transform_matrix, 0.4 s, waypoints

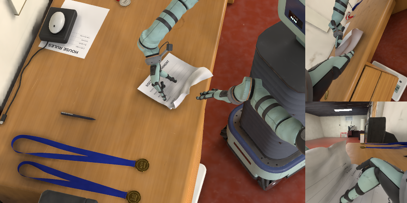R 513 -197 775, -35 61 -71, 86 51 1, 54, tips 12 -7 104, 13 83 106, 5 36 62. L 405 -16 796, 14 11 -98, -48 88 3, 24, tips 47 -87 63, 23 -121 81, 4 -127 89. Camera 953 576 2253, -21 -45 -87, -85 52 -6
right matrix: -0.365 0.861 -0.354 0.513 0.604 0.508 0.614 -0.197 0.709 0.011 -0.705 0.775; gripper: 0.054; thumb: 0.012 -0.007 0.104; index: 0.013 0.083 0.106; middle: 0.005 0.036 0.062
left matrix: -0.867 -0.479 0.137 0.405 -0.468 0.877 0.109 -0.016 -0.173 0.030 -0.985 0.796; gripper: 0.024; thumb: 0.047 -0.087 0.063; index: 0.023 -0.121 0.081; middle: 0.004 -0.127 0.089

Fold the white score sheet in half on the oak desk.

right matrix: -0.370 0.886 -0.281 0.506 0.697 0.464 0.546 -0.257 0.614 0.006 -0.789 0.782; gripper: 0.057; thumb: 0.012 -0.008 0.104; index: 0.013 0.086 0.105
left matrix: -0.867 -0.480 0.137 0.405 -0.468 0.877 0.109 -0.017 -0.173 0.030 -0.984 0.796; thumb: 0.047 -0.087 0.062; index: 0.022 -0.121 0.081; middle: 0.004 -0.129 0.085
